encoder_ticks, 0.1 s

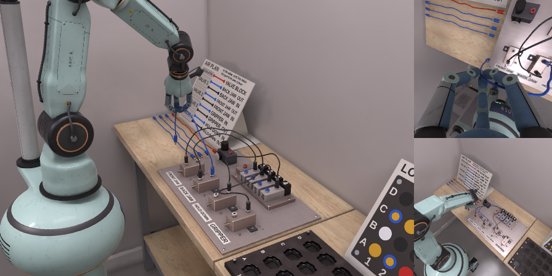R joints 2 2 126 33 44 89, 392 84 242, 15 37 -92, -37 -84 -40, 4, tips 0 -15 148, 7 4 146, -7 3 146. Torso joints 318. Camera -279 -1015 755, 53 73 -44, 81 -59 -2
2066,2073,3478,2423,2549,3057,4,0,-15,148,7,4,146,-7,3,146,318

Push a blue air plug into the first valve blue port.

2091,2067,3455,2378,2571,3110,2,0,-14,147,6,4,146,-6,3,146,318
